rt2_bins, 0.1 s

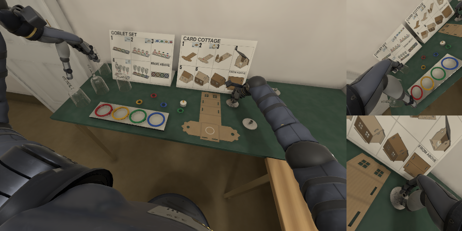R 751 -88 26, 0 0 -100, 99 15 0, 7, tips 16 37 123, 23 59 125, 6 59 124, -10 40 63, -21 40 57. L 380 479 314, 0 0 -100, -100 0 0, 96, tips 15 12 123, 21 -106 124, 4 -106 125, -13 -107 122, -28 -104 102. Base. Head 23 51. Camera 120 30 559, 58 24 -78, 39 -92 0

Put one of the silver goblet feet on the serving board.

0 125 131 134 128 128 131 255 128 129 128 128 128 128 128 128 128 128 128 127 128 128 128 128 128 128 128 128 128 0 128 128 128 128 128 128 128 128 128 128 128 128 128 128 128 128 128 128 128 128
